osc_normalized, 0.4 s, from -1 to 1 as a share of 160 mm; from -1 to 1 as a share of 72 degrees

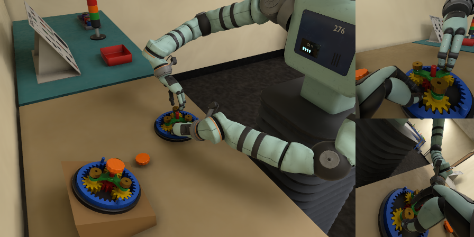R 406 -259 64, -2 6 -100, -17 98 7, 35, tips 13 15 105, 18 63 105, 4 63 105. L 430 -174 16, -29 -63 -72, -90 43 -2, 0, tips 13 -32 104, 14 -46 105, 5 -37 62. Base. Camera 765 489 620, -35 -72 -60, -90 44 0

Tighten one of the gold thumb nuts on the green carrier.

[0.000, 0.000, -0.017, -0.045, 0.010, -0.588, 0.12, 0.000, 0.000, 0.000, 0.000, 0.000, 0.000, 0.000, 0.000, 0.000, 0.000, 0.000, 0.000, 0.000, 0.000, 0.000, 1.00, -0.002, 0.006, -0.001, 0.000, -0.010, 0.003, 0.000, 0.000, 0.000, 0.000, 0.000, 0.000]
